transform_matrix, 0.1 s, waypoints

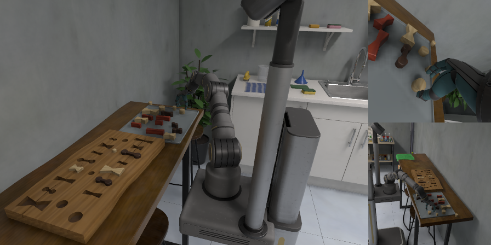R 371 -525 49, 0 0 -100, 87 -50 0, 47, tips 13 9 105, 20 69 105, 5 69 105. Base. Camera 1 746 580, 24 -87 -43, -96 -27 1
matrix: 0.501 0.865 -0.002 0.371 0.865 -0.501 0.000 -0.525 -0.001 -0.002 -1.000 0.049; gripper: 0.047; thumb: 0.013 0.009 0.105; index: 0.020 0.069 0.105; middle: 0.005 0.069 0.105
base: 0.000 0.000 0.000

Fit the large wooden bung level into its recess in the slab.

matrix: 0.501 0.865 -0.002 0.370 0.865 -0.501 -0.003 -0.524 -0.004 -0.001 -1.000 0.039; gripper: 0.041; thumb: 0.013 0.015 0.105; index: 0.020 0.063 0.105; middle: 0.005 0.063 0.105
